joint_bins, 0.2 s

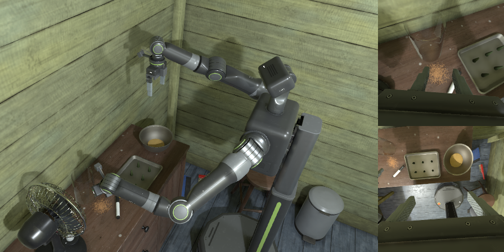R joints 122 -8 3 28 -115 34, 596 94 508, 0 0 -100, 0 -100 0, 110. L joints 32 49 67 69 -76 -38, 651 480 161, 53 -33 -79, -50 -87 3, 48. Torso joints 740. Camera 17 1193 1287, 26 -73 -62, -91 -41 9

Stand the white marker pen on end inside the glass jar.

128 128 128 128 128 128 255 112 132 123 154 130 85 110 128
